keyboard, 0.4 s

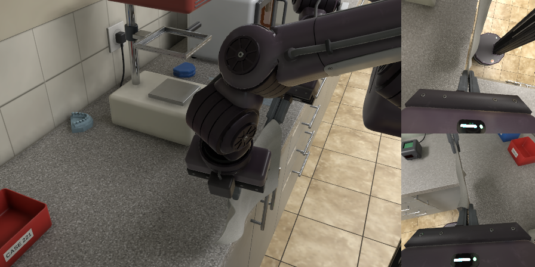R 149 438 654, -37 74 -57, -84 0 55, 2. L 58 433 465, 14 91 39, 94 0 -33, 3. Camera 647, 1 57 82, 100 -2 0

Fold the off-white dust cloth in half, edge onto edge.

R> d23 f2 s6 k1 q1 j1 x2 L> d22 f3 s6 e1 x3
